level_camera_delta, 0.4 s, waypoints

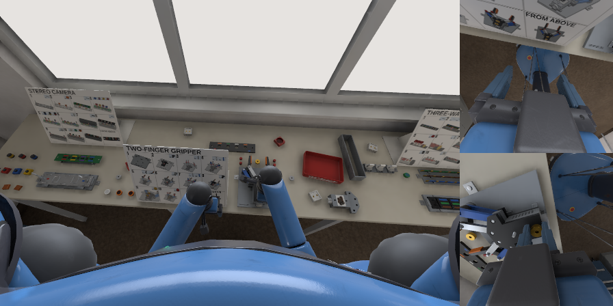R 135 809 259, 0 100 0, -17 0 -98, 23. L -91 775 186, 0 100 0, 100 0 -7, 94. Base. Camera 886, 0 86 51, 100 0 0

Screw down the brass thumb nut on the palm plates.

R501499500500594500515 L500500500 B500500500
